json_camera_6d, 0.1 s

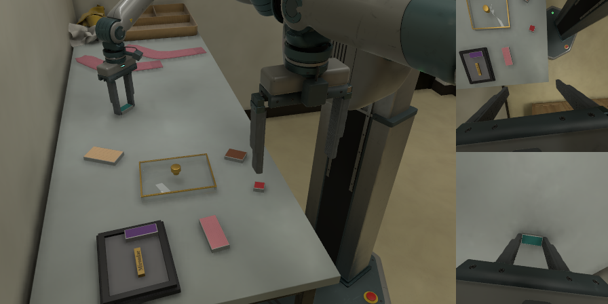R -350 -153 1339, 0 81 58, -50 50 -70, 56. L 116 9 688, 0 82 57, 95 -18 25, 128. Base. Camera 1465, 0 -82 -58
{"right": {"position": [-0.350, -0.153, 1.339], "rotation": [0.864, 0.289, -0.412, -0.503, 0.503, -0.703], "gripper": 0.056}, "left": {"position": [0.116, 0.009, 0.688], "rotation": [-0.307, -0.546, 0.779, 0.952, -0.176, 0.251], "gripper": 0.128}, "base": [0.000, 0.000, 0.000]}

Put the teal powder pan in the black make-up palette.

{"right": {"position": [-0.349, -0.153, 1.339], "rotation": [0.864, 0.294, -0.409, -0.503, 0.500, -0.705], "gripper": 0.051}, "left": {"position": [0.117, 0.009, 0.688], "rotation": [-0.307, -0.546, 0.779, 0.952, -0.176, 0.251], "gripper": 0.128}, "base": [0.000, 0.000, 0.000]}
